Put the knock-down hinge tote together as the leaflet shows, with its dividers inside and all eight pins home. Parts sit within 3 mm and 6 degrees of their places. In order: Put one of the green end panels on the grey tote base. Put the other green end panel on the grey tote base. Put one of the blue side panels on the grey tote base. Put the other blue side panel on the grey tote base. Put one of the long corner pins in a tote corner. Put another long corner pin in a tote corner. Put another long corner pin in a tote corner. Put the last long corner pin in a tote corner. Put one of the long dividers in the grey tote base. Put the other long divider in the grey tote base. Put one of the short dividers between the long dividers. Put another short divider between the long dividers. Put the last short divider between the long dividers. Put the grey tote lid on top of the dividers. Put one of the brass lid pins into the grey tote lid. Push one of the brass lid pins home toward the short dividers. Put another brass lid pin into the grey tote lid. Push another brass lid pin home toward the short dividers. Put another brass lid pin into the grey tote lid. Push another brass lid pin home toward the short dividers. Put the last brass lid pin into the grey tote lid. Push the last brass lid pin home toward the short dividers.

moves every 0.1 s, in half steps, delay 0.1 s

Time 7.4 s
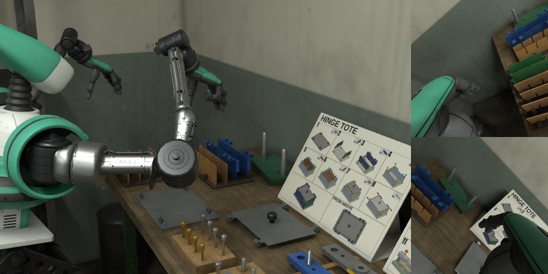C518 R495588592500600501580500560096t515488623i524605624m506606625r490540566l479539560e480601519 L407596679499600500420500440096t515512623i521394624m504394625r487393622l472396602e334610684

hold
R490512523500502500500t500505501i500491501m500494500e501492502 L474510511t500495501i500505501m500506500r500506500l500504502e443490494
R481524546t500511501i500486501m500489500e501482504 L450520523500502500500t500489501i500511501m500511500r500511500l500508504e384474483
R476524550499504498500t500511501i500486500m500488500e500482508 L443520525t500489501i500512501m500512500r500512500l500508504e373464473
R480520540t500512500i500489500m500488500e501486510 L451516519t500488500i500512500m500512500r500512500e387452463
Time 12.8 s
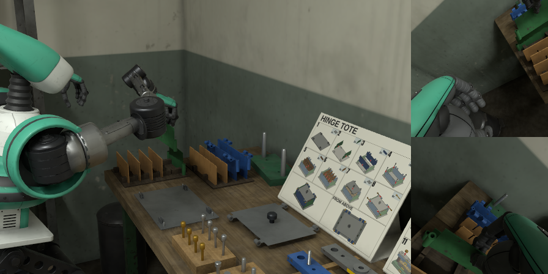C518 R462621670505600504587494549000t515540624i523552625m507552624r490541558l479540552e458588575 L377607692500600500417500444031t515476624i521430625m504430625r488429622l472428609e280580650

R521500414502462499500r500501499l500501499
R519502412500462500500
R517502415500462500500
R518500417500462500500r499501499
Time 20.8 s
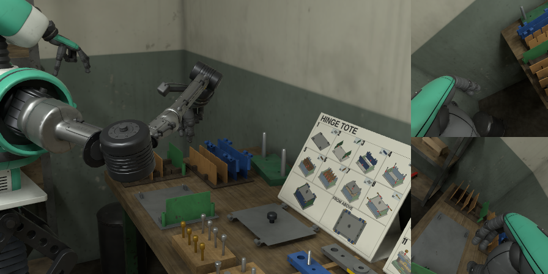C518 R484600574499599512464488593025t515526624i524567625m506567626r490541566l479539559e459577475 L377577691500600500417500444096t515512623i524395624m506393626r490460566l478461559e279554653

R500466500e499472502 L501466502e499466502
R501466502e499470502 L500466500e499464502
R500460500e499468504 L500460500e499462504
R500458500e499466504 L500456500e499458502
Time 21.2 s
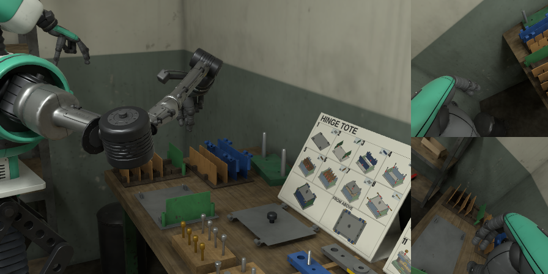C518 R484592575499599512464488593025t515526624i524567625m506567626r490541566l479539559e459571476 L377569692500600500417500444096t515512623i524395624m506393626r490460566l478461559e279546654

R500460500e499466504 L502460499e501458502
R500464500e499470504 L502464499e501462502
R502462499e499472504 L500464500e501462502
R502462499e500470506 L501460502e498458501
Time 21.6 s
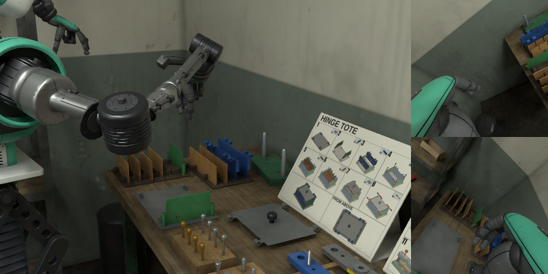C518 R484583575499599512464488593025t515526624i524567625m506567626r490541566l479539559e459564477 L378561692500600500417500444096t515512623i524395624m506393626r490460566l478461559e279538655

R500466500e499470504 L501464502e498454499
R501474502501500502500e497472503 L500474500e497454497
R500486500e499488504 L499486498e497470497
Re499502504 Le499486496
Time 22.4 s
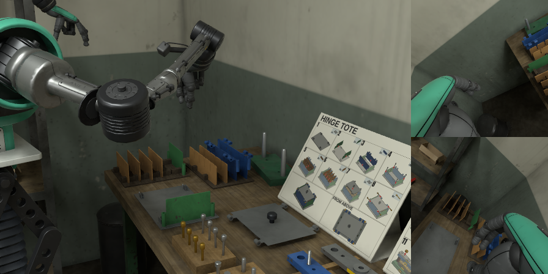C518 R484577575498599513464488593025t515526624i524567625m506567626r490541566l479539559e458558478 L378554692500600500417500444096t515512623i524395624m506393626r490460566l478461559e279527654

B500500498
B502500489
B506500475
B509499459
B511499446
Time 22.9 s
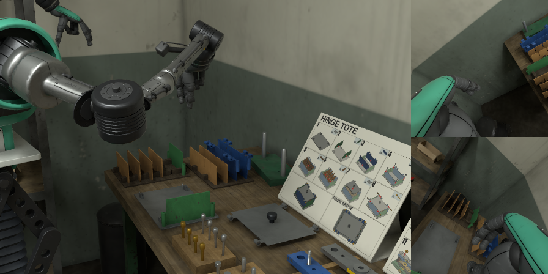C518 R485577571499599513468488594025t515527624i524567625m506567626r490541566l479539559e456558475 L383554692500600500415501447096t515512623i524395624m506393626r490460566l478461559e283527658

L506500500 B513499437
B515499431
R500498500 B515498430
B514498433
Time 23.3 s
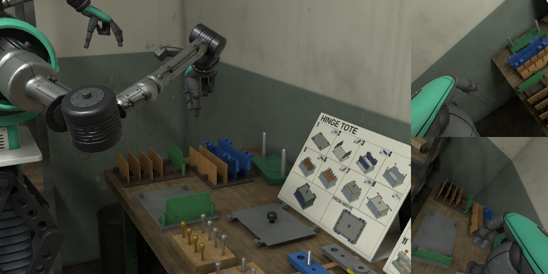C518 R490577551501599513485488598025t515527624i524567625m506567626r490541566l479539559e444558463 L412554689500600500407500463096t515512623i524395624m506393626r490460566l478461559e307527673

B512499440
B510499451
B507499465
B504500481
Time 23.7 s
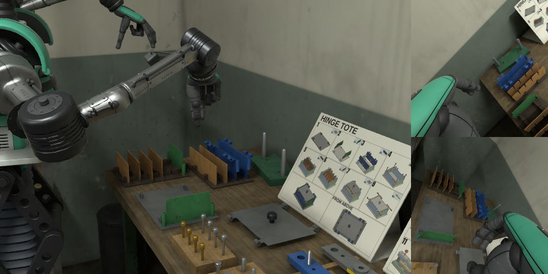C518 R492577531503599512503487599025t515527624i524567625m506567626r490541566l479539559e431558452 L439554680500600500402500480096t515512623i524395624m506393626r490460566l478461559e333527683

hold
hold
hold
hold
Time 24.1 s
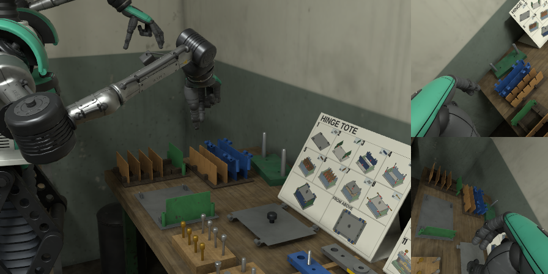C518 R491577528503599512506488599025t515527624i524567625m506567626r490541566l479539559e428558450 L443554678500600500401500483096t515512623i524395624m506393626r490460566l478461559e338527685

hold
L510526499500498500500t500497501i500506501m500504499
L516554500500496500500t500492501i500512501m500509499
L523580500500494500500t500488501i500514501m500511500
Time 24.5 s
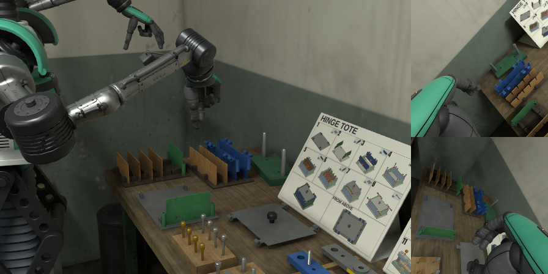C518 R491577528503599512506488599025t515527624i524567625m506567626r490541566l479539559e428558450 L444556678500600500402500482096t515512623i524396625m506394626r490460566l478461559e338527685

L527592501501492498500t500488500i500512500m500513500
L529600501501490498500t500489500i500511500m500513500
L529600501501490498500t500488500i500511500m500512500
L531600500501492498500t500486500i500511500m500512500
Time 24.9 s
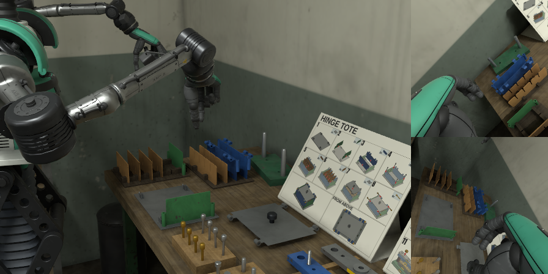C518 R491577528503599512506488599025t515527624i524567625m506567626r490541566l479539559e428558451 L449575678501600501403501477071t515497624i524413626m506410625r490460566l478461559e341529686

L531602500501492498500t500488500i500512500m500512500
L529602501501490498500t500489500i500512500m500512500
L529602501501490498500t500491500i500506500m500512500
L531600500501490498500t500491500i500505500m500505500
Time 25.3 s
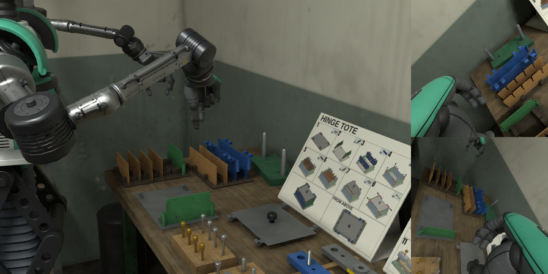C518 R491577528503599512506488599025t515527624i524567625m506567626r490541566l479539559e428558450 L456597679501600501404502471041t515482624i524428626m506425625r490460566l478461559e349536690

L531600500501490496500t500497500m500504500
L531600500501492496500t500497500
L529600501501492498500t501494499i500504499m500505499r500500499
L529594501501490498500t500498500i500500499m500501500
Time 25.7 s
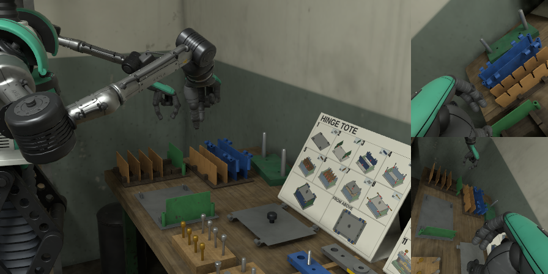C518 R491577528503599512506488599025t515527624i524567625m506567626r490541566l479539559e428558450 L462618678503600501407503465029t515475625i524432626m506432625r490460566l478461559e358549691

L527584501501492498500
L521564501502494499500i500498500
L513544501502496499500
L506522500
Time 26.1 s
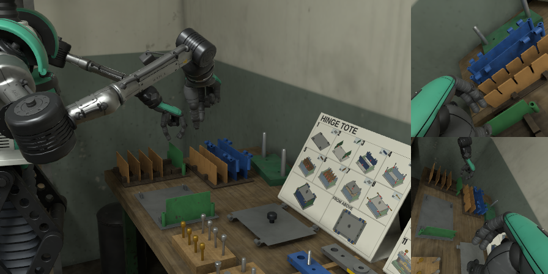C518 R491577528503599512506488599025t515527624i524567625m506567626r490541566l479539559e428558450 L468636678503600501409504460025t515473624i524433625m506433625r490460566l478461559e365562689

hold
hold
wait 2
R500500500
L502498501
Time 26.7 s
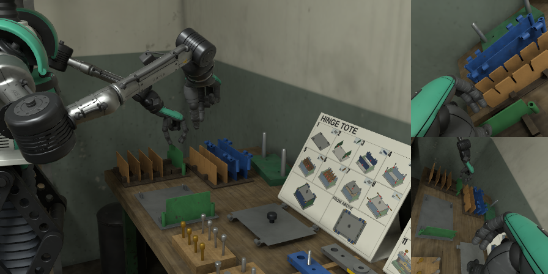C518 R491577528503599512506488599025t515527624i524567625m506567626r490541566l479539559e428558450 L469639679504600502409504459026t515473625i524432625m506433625r490460566l478461559e366564689

hold
hold
hold
L499518498
L499538498
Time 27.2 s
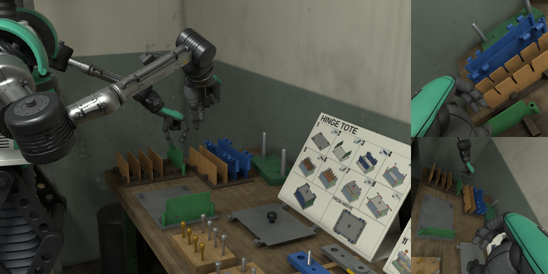C518 R491577528503599512506488599025t515527624i524567625m506567626r490541566l479539559e428558450 L469639679504600502409504459026t515473625i524432625m506433625r490460566l478461559e366564689

L500542500
L500534500t500496500i500501501m500503500
L498522501t500494500i500507501m500505500e506504498
L499510498501500498500i500510500m500505500
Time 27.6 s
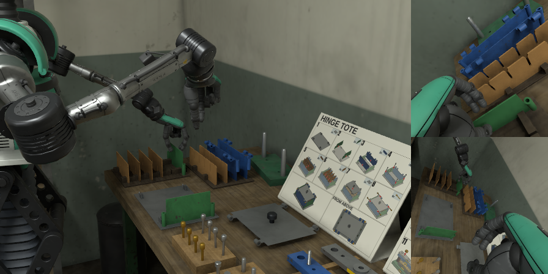C518 R491577528503599512506488599025t515527624i524567625m506567626r490541566l479539559e428558450 L469646679504600502409504459025t515473625i524432625m506433625r490460566l478461559e367568687

Lt500495500i500507500m500505500
L500498500500500500500t500496500i500504500m500505500
L500498500t500495499i499503499m500502499
Lt500498500i500503500m500502500
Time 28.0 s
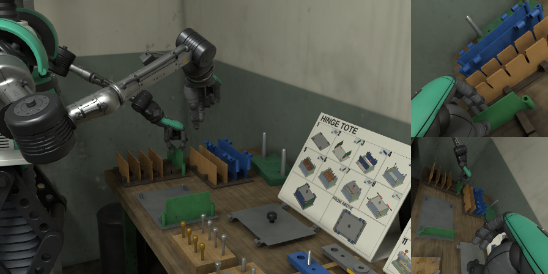C518 R491577528503599512506488599025t515527624i524567625m506567626r490541566l479539559e428558450 L469648678505600503409505459011t515466625i524441626m506440625r490460566l478461559e368568687

Lt500496500i500506500m500505500
Lm500504500
Lt500495500i500506500m500505500
Lm500505500
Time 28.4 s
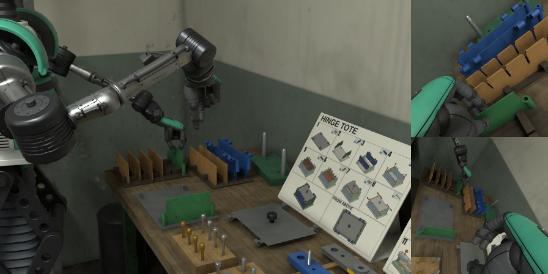C518 R491577528503599512506488599025t515527624i524567625m506567626r490541566l479539559e428558450 L469648678504600503409505459002t515462625i524446626m506445625r490460566l478461559e368568687

Lt500497499i499503499m500501500
Lt501491496i498506497m500502498r500500499l500500499
Lt501484494i497509496m500504496r500500497l501500497
Lt502483493m500506496
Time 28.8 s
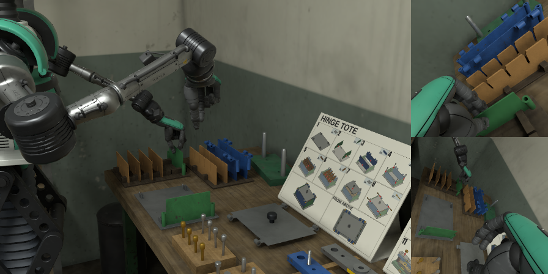C518 R491577528503599512506488599025t515527624i524567625m506567626r490541566l479539559e428558450 L469648678504600502409505459000t515461625i524448626m506447625r490460565l478461559e368568687

Li498510496r500500497
Lr500500497l501500498
Ll500500498
L500482500r500500497l500500498
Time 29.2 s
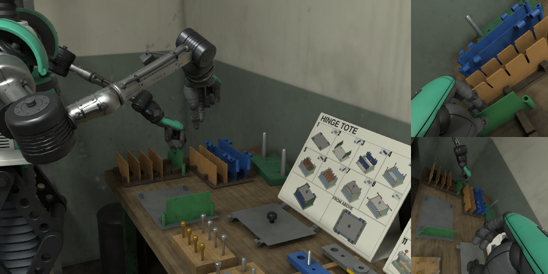C518 R491577528503599512506488599025t515527624i524567625m506567626r490541566l479539559e428558450 L469648678504600502409505459000t516460624i525448626m507447624r490460561l479461556e368568687

L500454500r500500497l500500498
L500422500
L498398499r500499498l500499498
L496396493500506500500
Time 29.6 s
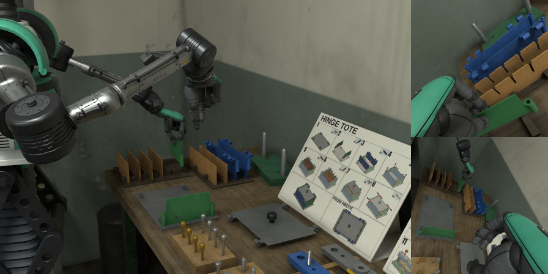C518 R492577528503599512506488599025t515527624i524567625m506567626r490541566l479539559e428558451 L469637679505600503409505459000t515460624i525449626m507446624r491460558l479461553e366564689

L494414479500518500500
L493442467500528500500r499499499l500499499
L493474458498534501500
L493492456498538499500
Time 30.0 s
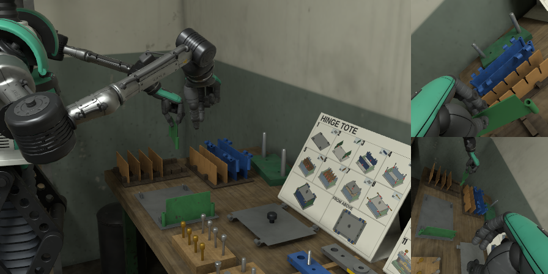C518 R491577528503599512506488599025t515527624i524567625m506567626r490541566l479539559e428558451 L468621673505600502404506473000t515460624i525449626m507446624r490459557l478459552e362555691

L492500454499540498500r500499499l500499499
L492500454499540498500
L492500454498540499500
L490500455498540499500
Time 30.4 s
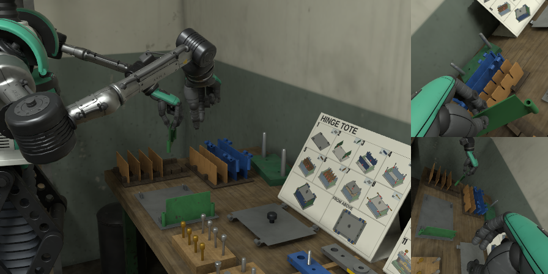C518 R491577528503599512506488599025t515527624i524567625m506567626r490541566l479539559e428558451 L466621664506600500400506502000t515460624i525449626m507446624r490458556l478458551e361553691

L490500455500540500500
L492500454500540500500
L494500454499540498500
L492500454498540499500
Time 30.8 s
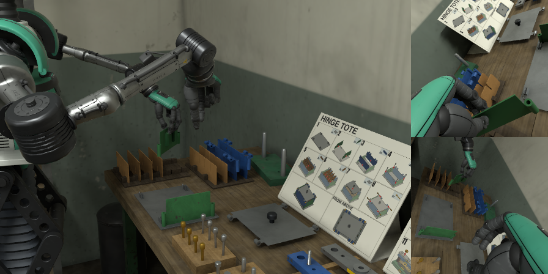C518 R491577528503599512506488599025t515527624i524567625m506567626r490541566l479539559e428558450 L465622654506600498405507531000t515460624i525449626m507446624r490458556l478458551e362554691

L492498454498540499500
L490498455499538498500
L490500455499538498500
L490500455500540500500t503484494r500499500
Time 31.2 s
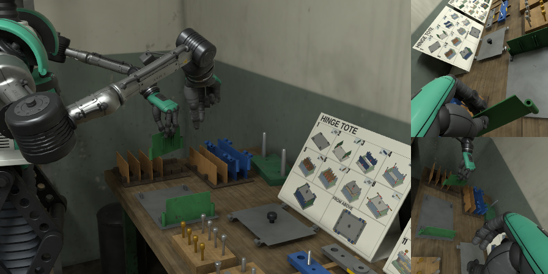C518 R491577528503599512506488599025t515527624i524567625m506567626r490541566l479539559e428558450 L463622644507600495418508557000t515460624i525449626m507446624r490458556l478458551e364557690

L492500454500540500500
L492500454499540498500
L492500454498540499500e529520492
L490510455498538501500e530524490
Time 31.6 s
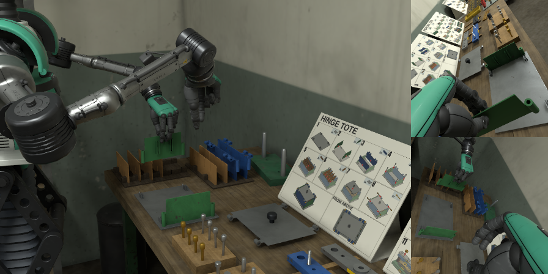C518 R491577528503599512506488599025t515527624i524567625m506567626r490541566l479539559e428558450 L461623634506600493438509578000t516460624i525449626m507446624r490457556l478458551e369562689

L491528457500536500500e534528487
L494550469500528500500e527534485
L498570484500514500500
L498572494500504500500
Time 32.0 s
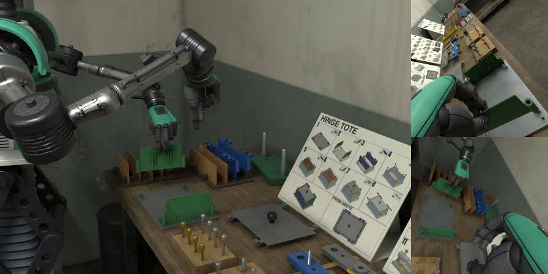C518 R491577528503599512506488599025t515527624i524567625m506567626r490541566l479539559e428558450 L460631626504600492458509590000t516460624i525449626m507446624r490457556l478458551e375568687

L498556499
L498534501
L498514501
hold
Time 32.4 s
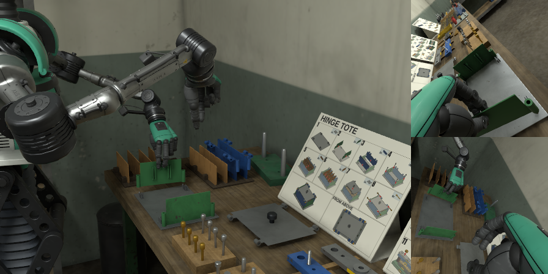C518 R491577528503599512506488599025t515527624i524567625m506567626r490541566l479539559e428558450 L460642626504600492459509591000t516460624i525449626m507446624r490457556l478458551e376573684

hold
hold
L502498499502494499500
L501498498504488499500
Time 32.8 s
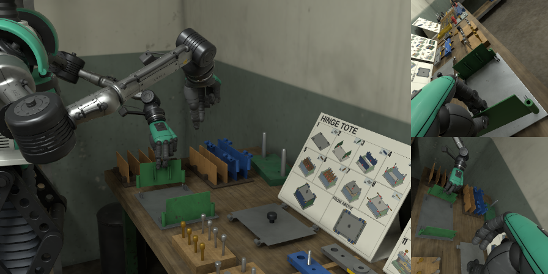C518 R491577528503599512506488599025t515527624i524567625m506567626r490541566l479539559e428558450 L460642626504600492458509590000t516460624i525449626m507446624r490457556l478458551e376573684

L501496498504486499500t504484494i496510496
L499496498504488499500
L499496498
hold
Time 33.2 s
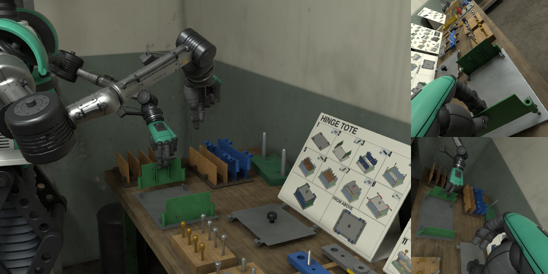C518 R491577528503599512506488599025t515527624i524567625m506567626r490541566l479539559e428558450 L460642626505600495450507587000t516460624i523448626m507447624r490457556l478458551e375572685

hold
hold
hold
hold
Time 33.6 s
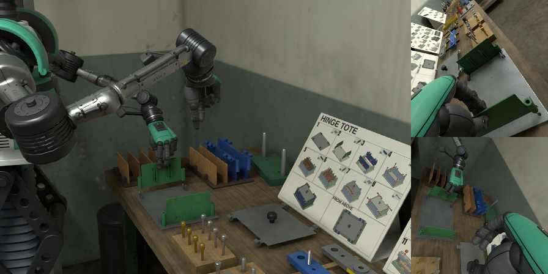C518 R491577528503599512506488599025t515527624i524567625m506567626r490541566l479539559e428558450 L460642626505600495450507587000t516460624i523448626m507447624r490457556l478458551e375572685

L498500501
hold
hold
hold
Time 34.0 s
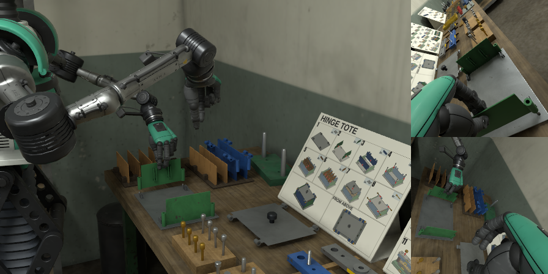C518 R491577528503599512506488599025t515527624i524567625m506567626r490541566l479539559e428558450 L460642626505600495450507587000t516460624i523448626m507447624r490457556l478458551e375572685

L499504498501502502500
L499512498499504502500
L499516498499504502500
L498518501
